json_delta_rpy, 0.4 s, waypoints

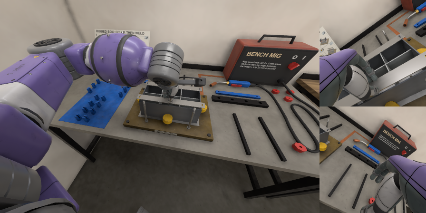R 491 -250 255, -1 0 -100, 96 29 -1, 63, tips 15 7 124, 23 86 126, 6 86 125, -10 40 66. L 482 176 138, 5 1 -100, -92 -39 -5, 14, tips 13 -36 124, 21 -63 125, 4 -67 126, -12 -58 122. Base. Camera 172 42 434, 60 36 -71, 52 -85 0

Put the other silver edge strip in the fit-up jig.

{"right": {"position": {"x": -0.1, "y": 0.0, "z": 0.0}, "thumb": {"thumb_x": 0.0, "thumb_y": 0.1, "thumb_z": 0.0}, "index": {"index_x": 0.0, "index_y": 0.2, "index_z": 0.0}, "middle": {"middle_x": 0.0, "middle_y": 0.2, "middle_z": 0.0}, "ring": {"ring_x": -0.5, "ring_y": -0.2, "ring_z": 0.0}}, "left": {"position": {"x": 0.1, "y": -0.1, "z": -5.5}, "rotation": {"roll": -0.2, "pitch": 0.4, "yaw": 0.4}, "grip": 0.00, "thumb": {"thumb_x": 5.4, "thumb_y": -29.3, "thumb_z": -14.2}, "index": {"index_x": -0.6, "index_y": 16.4, "index_z": -6.2}, "middle": {"middle_x": 0.2, "middle_y": 11.7, "middle_z": -4.6}}}
